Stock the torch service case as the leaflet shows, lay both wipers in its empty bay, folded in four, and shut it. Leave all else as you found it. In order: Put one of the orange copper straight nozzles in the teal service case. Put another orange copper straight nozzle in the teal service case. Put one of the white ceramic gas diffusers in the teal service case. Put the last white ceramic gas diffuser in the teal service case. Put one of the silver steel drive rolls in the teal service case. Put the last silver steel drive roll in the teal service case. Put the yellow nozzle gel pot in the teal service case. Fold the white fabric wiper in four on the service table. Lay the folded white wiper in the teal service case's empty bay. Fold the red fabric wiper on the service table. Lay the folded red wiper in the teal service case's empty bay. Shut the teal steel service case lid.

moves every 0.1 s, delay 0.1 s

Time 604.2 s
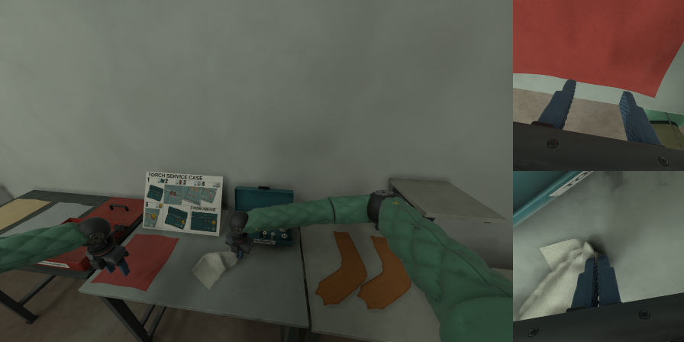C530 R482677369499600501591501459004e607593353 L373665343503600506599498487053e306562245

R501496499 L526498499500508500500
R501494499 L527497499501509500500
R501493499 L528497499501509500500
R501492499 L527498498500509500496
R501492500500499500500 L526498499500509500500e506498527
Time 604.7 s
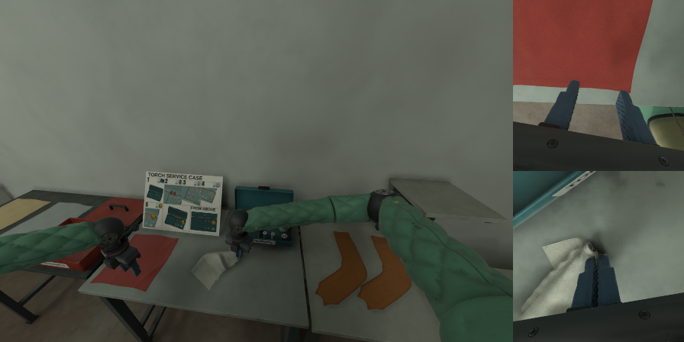C530 R482676368499600501591501459003e607593353 L385665343503600506596498472045e307563252

R501493500500497500500 L525498499500508500500
R501495500500493499500 L525497500500508500500
R501495500500489499500 L526498499500509500497
R502497500500487499500 L525498500500509500507
R502497501500487500500 L525497500500509500500
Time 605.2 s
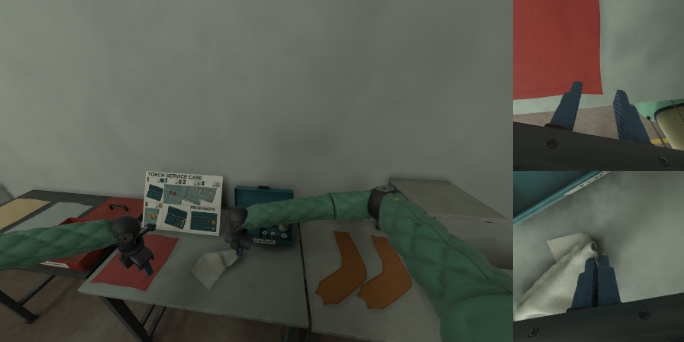C530 R481673369500600501594500466003e606590353 L397664343504600505591498459038e310562263

R502497501500487500500 L526497500500509500500
R502496501500486499500 L527497500500508500496
R502496500500486499500 L528498501500508500500
R501497500500487500500 L527499500500509500494
R502497500500487500500 L527500499500509500504
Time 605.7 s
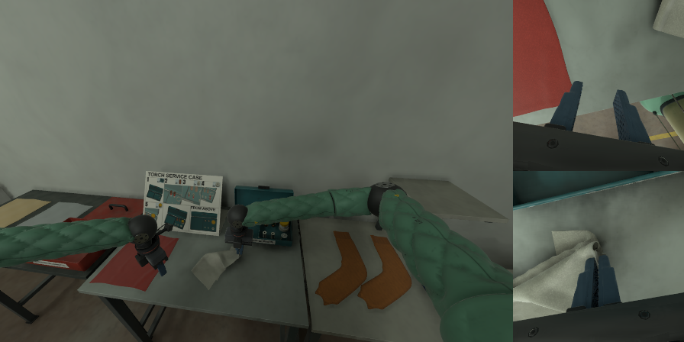C530 R482671370501600501600499492003e606587354 L412663343505600504583498444038e314563275

R502496501500487499500 L527500499501509500490e513501528
R502496501500487499500 L526500500501508500497
R501496501501486499500 L526500500500508500497
R502497500500486500500 L527499499500509500500
R502496501500487500500 L526497499500509500500
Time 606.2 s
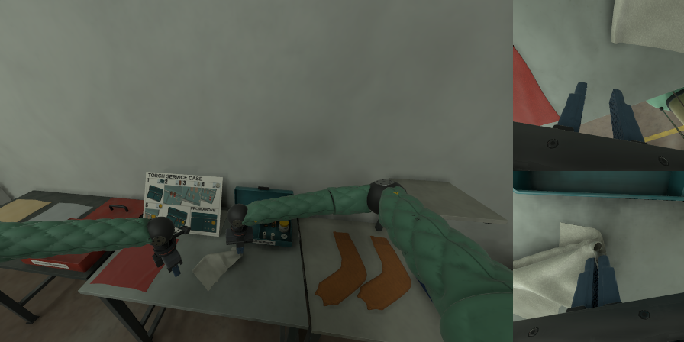C530 R482672370502600501599498514003e605585355 L424665343505600504574499432029e320565288

R503497502500487499500 L525500498500508500500e515501526
R502496502500487499500 L524503498500508500500
R502496501500487499500 L524505499500508500500
R502496501500487499500 L524507498500508500503
R502497501500487500500 L524509497500508500500
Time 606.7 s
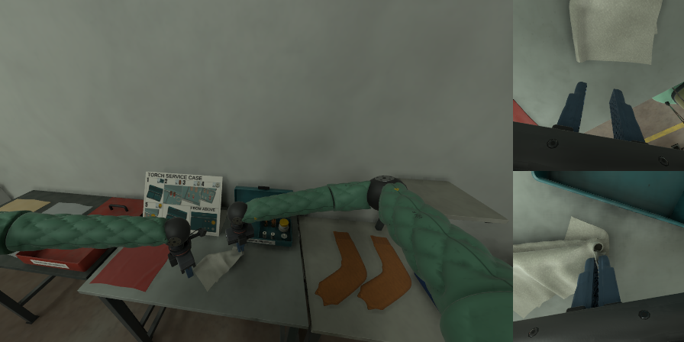C530 R482670371503600502592496540003e604581355 L438666343506600503561499421029e327565300

R502497501500487500500 L524510495500508500500
R502497501501489500500 L523510495500508500496e518507523
R500497501501492499500 L522509497501507500500
R501497500500495499500 L519507498501506500500
R501497499500497500500 L515505497500505500500
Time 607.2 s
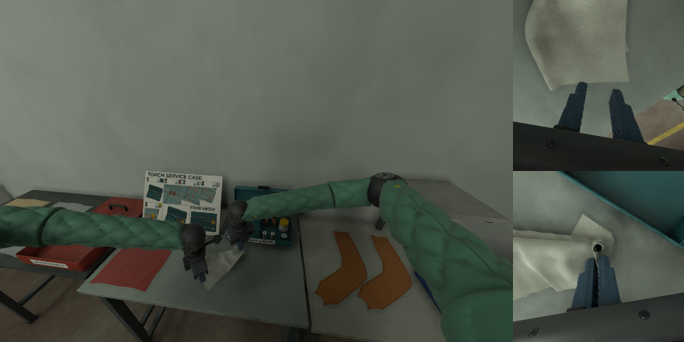C530 R483668372504600503581495558003e604579356 L450671341506600502549499413028e336568311

L510503497500504500500
R501499499 L506501498
hold
hold
L501499499
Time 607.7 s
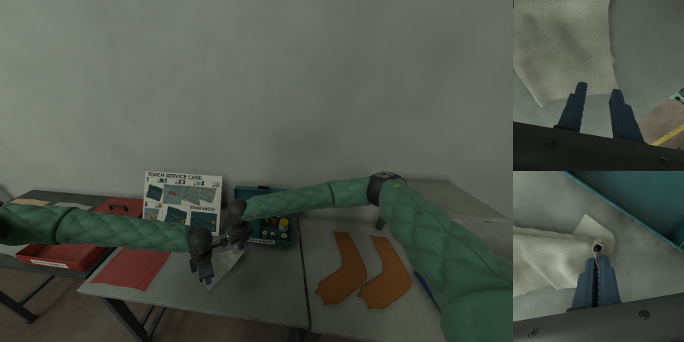C530 R483668372504600503580495560003e603578356 L454673340506600502544499410028e339570315

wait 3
L501499499500501500500
R501498499500499500500 L501499498500502500500
L501500498500504500500
L501500499501506500500
L501501499501508500500
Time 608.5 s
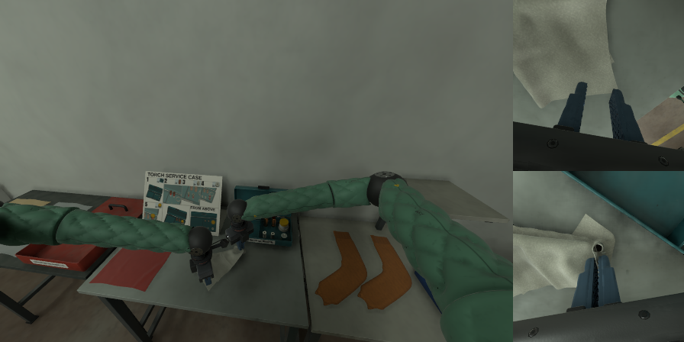C530 R483668372504600503579495561003e603578356 L454673340506600502542499409028e339570315

L502501498501510501500
L502502497501511501500
L501502497501511500500e504497504
L501502498501511500500
L502502498501511500500
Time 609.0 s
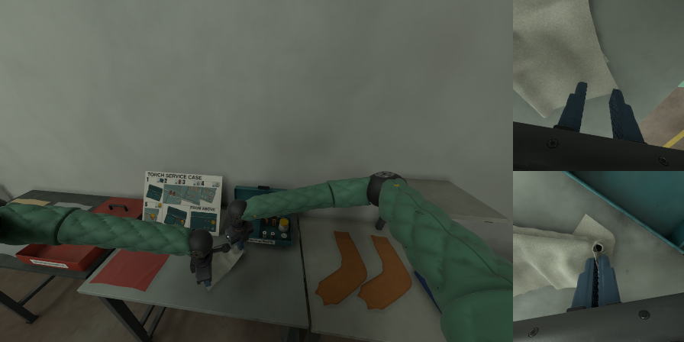C530 R483668372504600503579495561003e603578356 L454675339506600502525501403028e340570316

L502502498501511501500
L502501498501511501500
L502502499501508500500
L501503499501505500500
L501503500
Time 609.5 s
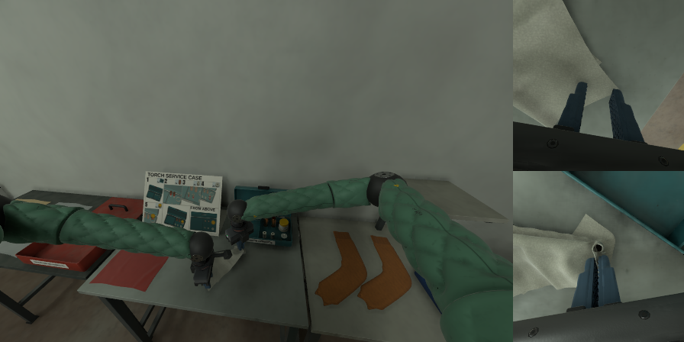C530 R483668372504600503579495561003e603578356 L455677339506600503507502400028e341569317

L501503500
L501502499
hold
L501500499
hold
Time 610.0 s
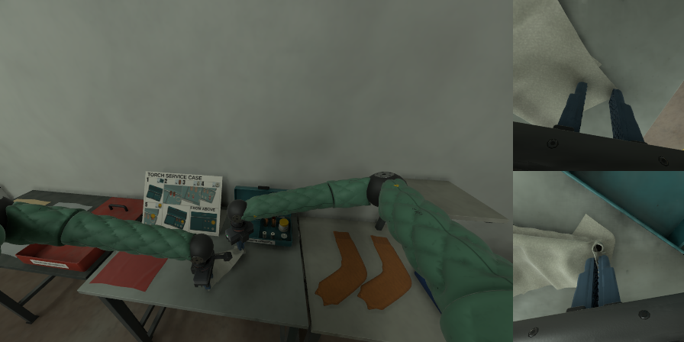C530 R483668372504600503579495561003e603578356 L455679339506600503504503400028e341570317

L501499499
hold
hold
L501500499
L501501499500500500490
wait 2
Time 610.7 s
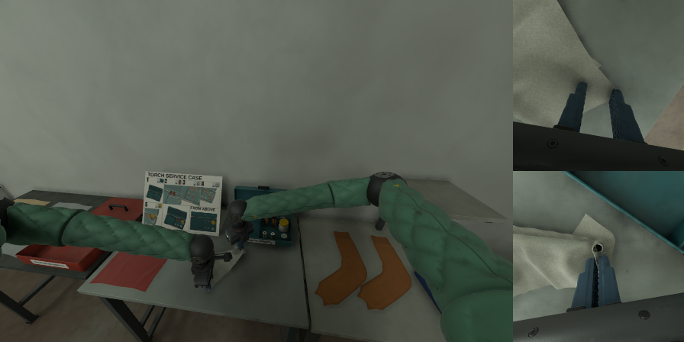C530 R483668372504600503579495561003e603578356 L455680339506600503504503400025e342571317

L501499499
L501500499500500500491
hold
L501500499500500500491
L501500499
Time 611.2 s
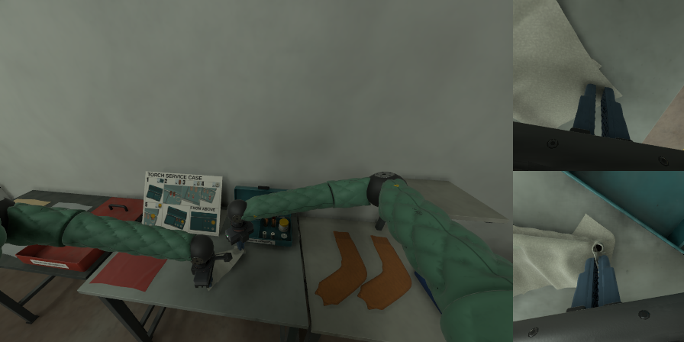C530 R483668372504600503579495561003e603578356 L455680339506600503504503400009e342571317

L501501499
L500502499
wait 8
L501500499
L501501499
L501500499
L500498499500500500514
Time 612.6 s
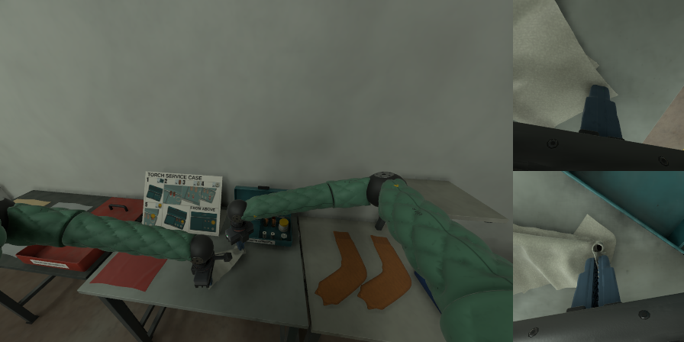C530 R483668372504600503579495561003e603578356 L455680339507600503504502400000e342571317

L501497500501500500507
L501496500501500501519
L501496501
L501497502500499500521
L501498502
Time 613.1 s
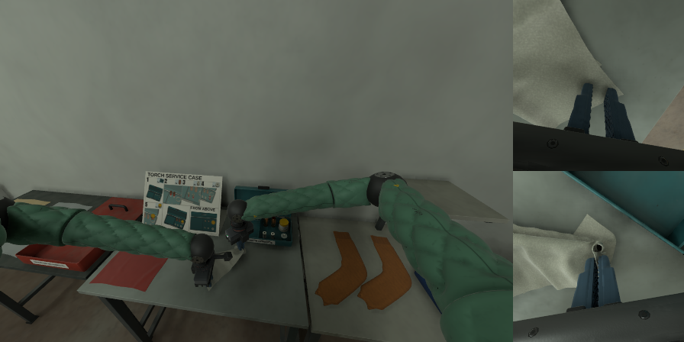C530 R483668372504600503579495561003e603578356 L455679340506600503504503400016e342571317

L501499501
L501500501
L501502500
L501502499
L501501498
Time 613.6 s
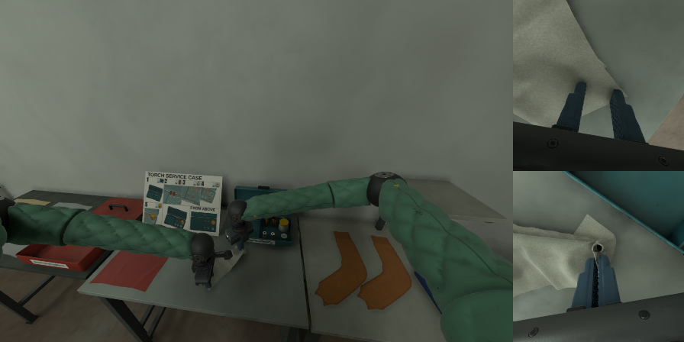C530 R483668372504600503579495561003e603578356 L455680341506600503505503400030e342571317

L501500498501500501500
hold
hold
hold
L501501499
hold
hold
L501502499
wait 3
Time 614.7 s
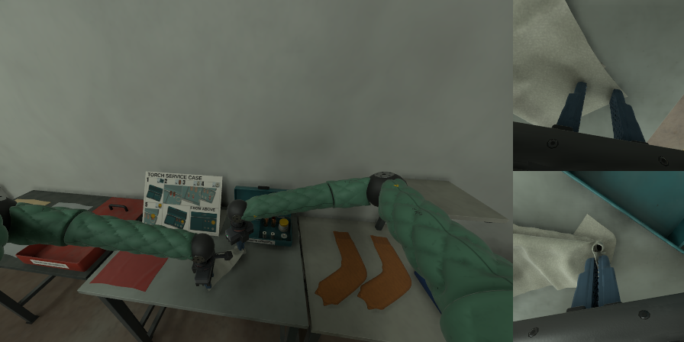C530 R483668372504600503579495561003e603578356 L455680341506600504505503400030e342571318

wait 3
L501501499
hold
L501502499
hold
L501502499500500500492
hold
L501501499
hold
hold
L501502499
L501502499501500500492
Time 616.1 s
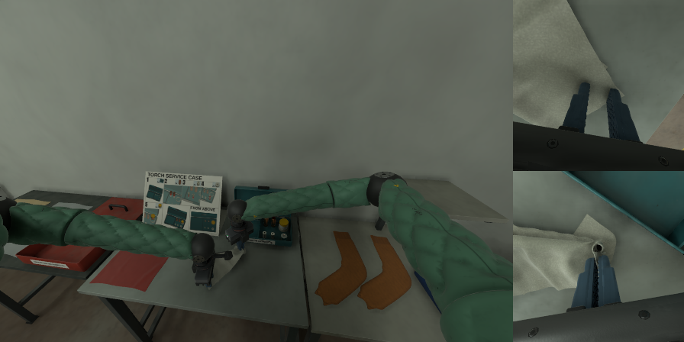C530 R483668372504600503579495561003e603578356 L455680341506600503505503400022e342571318

hold
hold
hold
L501501500501500500494
hold
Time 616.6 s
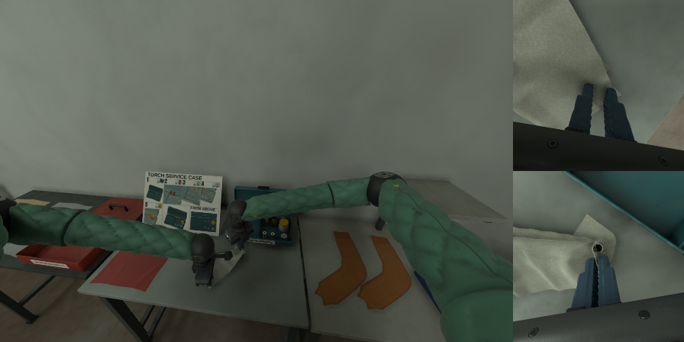C530 R483668372504600503579495561003e603578356 L455680341506600503505503400014e342572318

L501502499
hold
L501502499500500500495
hold
hold
hold
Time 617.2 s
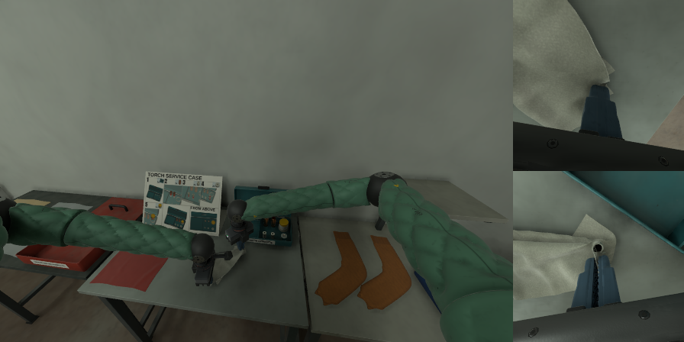C530 R483668372504600503579495561003e603578356 L455680341506600504505503400000e342572318

L500501499
hold
L501502499
hold
hold
hold
hold
hold
hold
L501501499
hold
L501502499
hold
hold
hold
hold
hold
hold
L501501499
hold
L501502499
hold
hold
hold
hold
hold
hold
L501501499
hold
L501502499
hold
hold
hold
hold
hold
hold
hold
L501501499
hold
L501502499
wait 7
L501501499
hold
L501502499
hold
hold
hold
hold
hold
L500501499
L501500499
L501498498
L501496498
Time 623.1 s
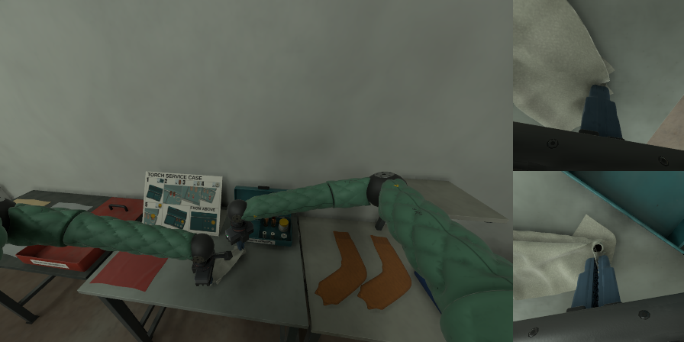C530 R483668372504600503579495561003e603578356 L455680341506600504505503400000e342572317

L501494499
L501492499
L501492499
L500493499
L500494499
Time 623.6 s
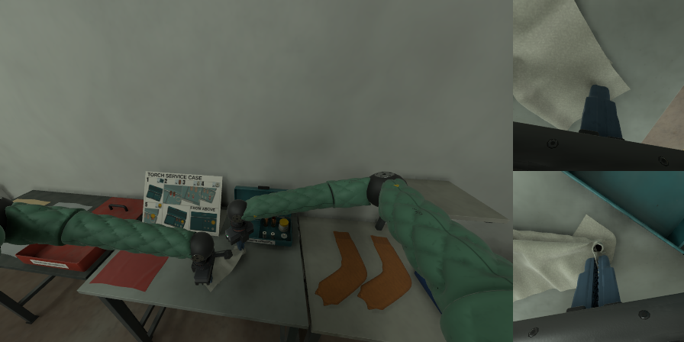C530 R483668372504600503579495561003e603578356 L455677341506600504505503400000e341571317

L500496500
L501497500
hold
hold
hold
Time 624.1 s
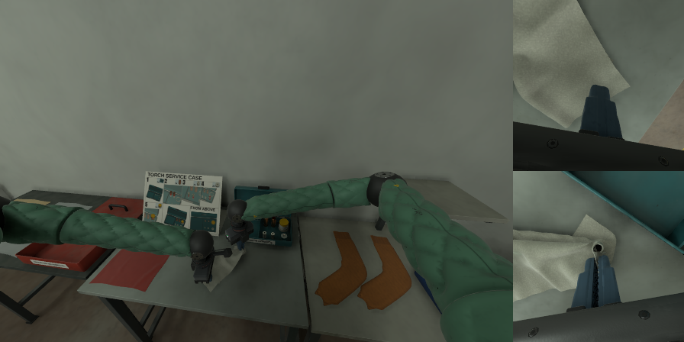C530 R483668372504600503579495561003e603578356 L455676341506600504505503400000e341570316

L501499499500500501507
L501499499500500501517
L503499499500500500500
L504499500500500500520
L505500500499500500500
L505500500499500500514
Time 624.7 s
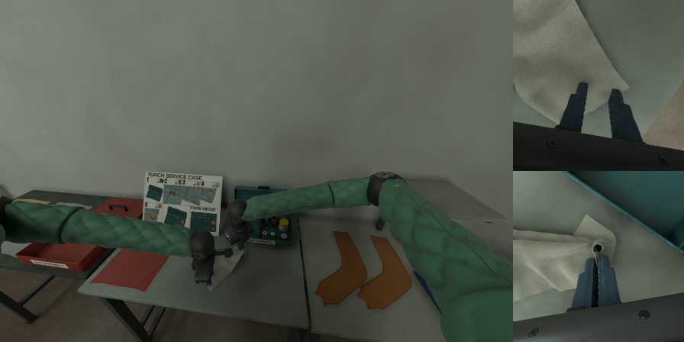C530 R483668372504600503579495561003e603578356 L455676341506600503505503400030e342570317

L504500499
L503500499
L502501499
L501502499
L501502499499501500500
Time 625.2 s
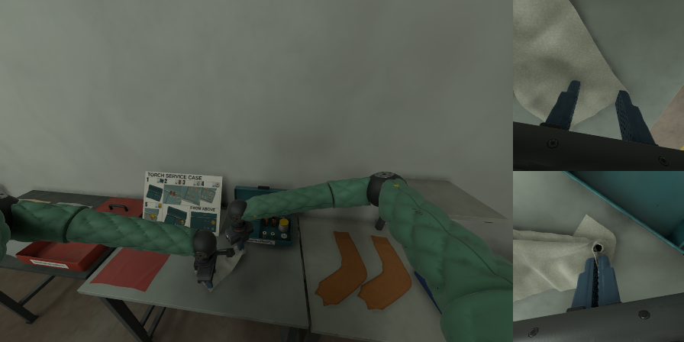C530 R483668372504600503579495561003e603578356 L457677341506600503505502400044e343571319

L501502499499501500505
L501502499500500500500
L501502499
L502501499500500500497
L502500499
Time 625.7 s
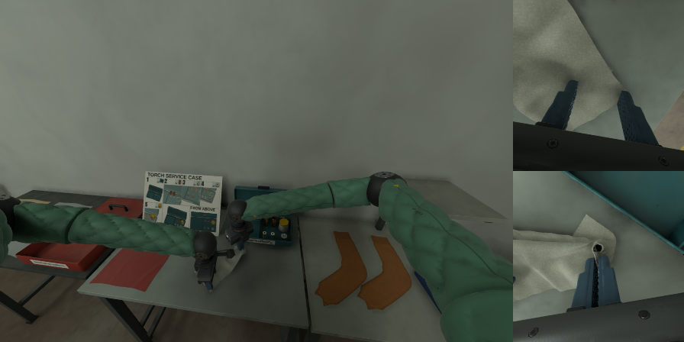C530 R483668372504600503579495561003e603578356 L457679341506600502504502400049e343572319

hold
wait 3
L501499499
L501501500
hold
L501501499
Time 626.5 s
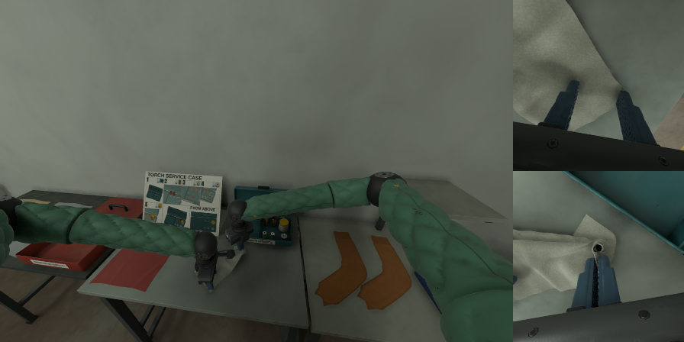C530 R483668372504600503579495561003e603578356 L457679341506600502504501400046e344572319

L501501499
L501502499
hold
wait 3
L500501499501500500490
hold
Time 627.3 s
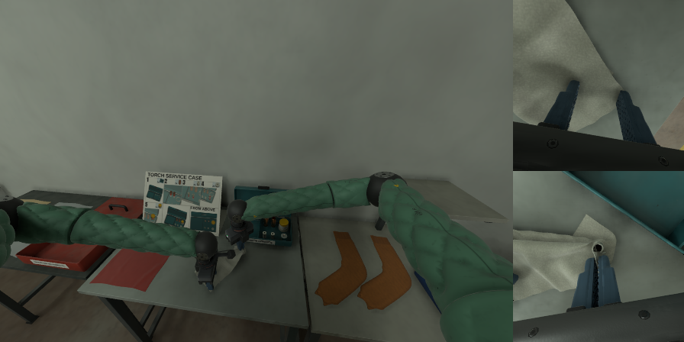C530 R483668372504600503579495561003e603578356 L457680341506600501504501400046e344573319

hold
L501501499501500500497
hold
hold
L501501500500499500490
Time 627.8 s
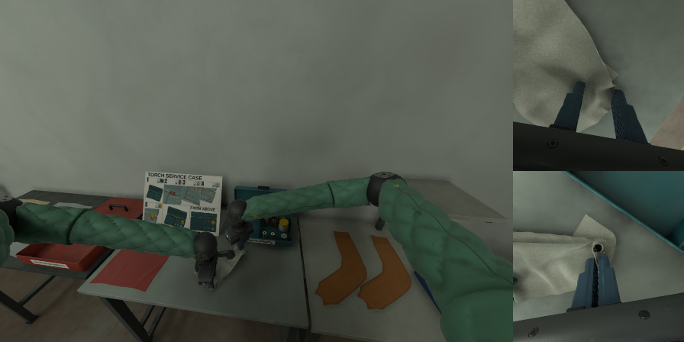C530 R483668372504600503579495561003e603578356 L457680341506600502504501400033e344573319

hold
L501501499501500501500
hold
hold
hold
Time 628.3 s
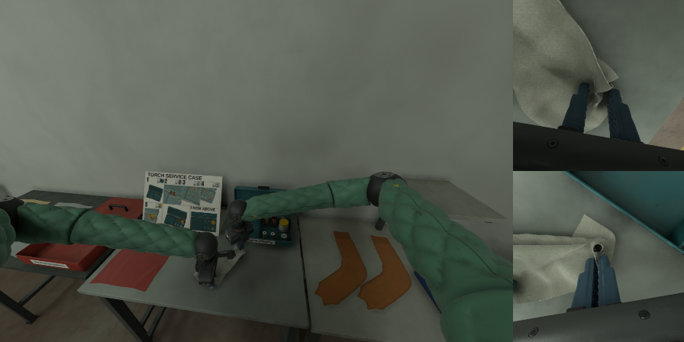C530 R483668372504600503579495561003e603578356 L457680341506600502504502400023e344573319

L500501499500500500490
L500501499500500500490
L501501499500500500490
L501501499500500500497
hold
hold
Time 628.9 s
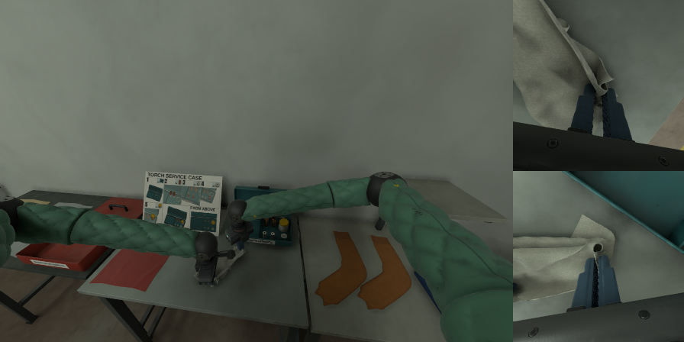C530 R483668372504600503579495561003e603578356 L457680341506600501504501400011e344573319

L501502499501500500494
L500502499501500500494
L500501499
hold
hold
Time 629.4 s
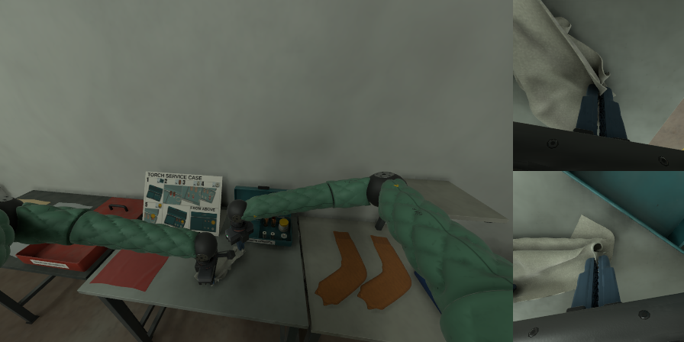C530 R482668372504600503579495561003e603578356 L457680342506600502504502400005e344573319

L501501499500500500490
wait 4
L500502499
hold
L501501499
hold
hold
hold
L501500499
L501499499
